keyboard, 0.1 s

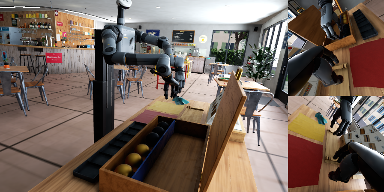R 179 289 1105, 0 100 0, 74 0 67, 40, tips 17 18 124, 26 75 125, 6 75 124, -13 40 67. L 256 288 1282, 0 100 0, -4 0 100, 40, tips 17 -19 124, 26 -75 125, 6 -75 124, -13 -40 67. Base. Camera 495, 1 26 97, 100 -6 0

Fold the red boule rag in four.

R> a1 f9 x1 L> f9
